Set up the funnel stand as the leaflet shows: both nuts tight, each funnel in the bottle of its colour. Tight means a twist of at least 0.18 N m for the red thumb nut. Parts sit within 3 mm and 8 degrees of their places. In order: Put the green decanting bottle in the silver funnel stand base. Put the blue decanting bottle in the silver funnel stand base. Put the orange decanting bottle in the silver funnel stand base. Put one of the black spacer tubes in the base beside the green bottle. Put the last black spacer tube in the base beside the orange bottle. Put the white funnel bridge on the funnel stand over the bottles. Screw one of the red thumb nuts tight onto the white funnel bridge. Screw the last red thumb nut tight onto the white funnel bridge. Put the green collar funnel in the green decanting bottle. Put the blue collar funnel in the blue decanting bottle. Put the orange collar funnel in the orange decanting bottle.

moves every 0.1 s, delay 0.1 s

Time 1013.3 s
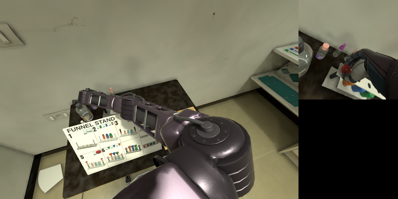C552 R422653364501600499512501599022t511521604i520556605m505556605r492534548l482534543e479591312 E458552

R501499499500469500500t501497500i501504500m500504500e536513520
R502499499500452500500t501496500i500504500m500504500
R502500498500445500500i500503500m500502500
R501500498500445500500t501504500i499499500m500499500r500501506l500499506
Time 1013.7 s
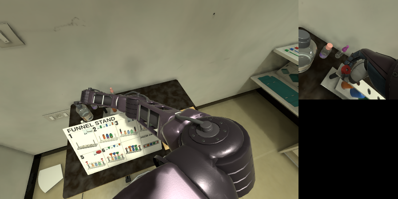C552 R422653364502600500478501598029t512518604i521560605m505560605r492533549l482534544e491595317 E458552

R500500498500446500500t502512498i499494499m500496499r500501505l500499505
R500499499500454500500t501505500i500495500m500496501r500500505l500500504
Rt500499500i500499500m500499501
R500499500500501501500t500508498i499497499m500498499r499500500
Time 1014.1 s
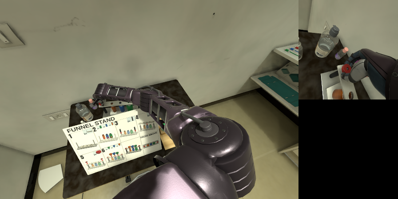C552 R422653363502600501417501556024t514521605i520558605m505558605r492534555l482533549e502593325 E458552

R500500499500528501500t500519494i499493498m500494497r500500498l501500498
R499499498500546501500t500514497i499495499m500496499e485507489
R498499499500554500500i499495499m500496499r500500497
R498499500501555500500t503513496i499494498m500494498l500500498
